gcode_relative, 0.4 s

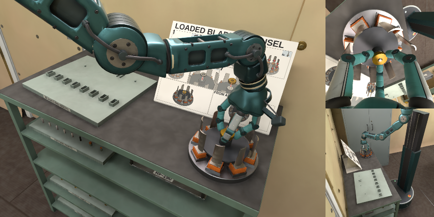R 355 -438 90, -8 22 -97, -31 92 24, 34, tips 0 -26 153, 21 12 153, -22 13 153. Base. Camera -165 -396 523, 77 22 -59, 30 -95 4

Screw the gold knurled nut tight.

G91 G1 X0.0 Y0.0 Z0.0 A0.0 B0.0 C0.0 S16.4
M100 (thumb) 0.0 8.7 -4.6
M100 (index) -11.0 -6.7 -6.8
M100 (middle) 11.4 -6.8 -7.7
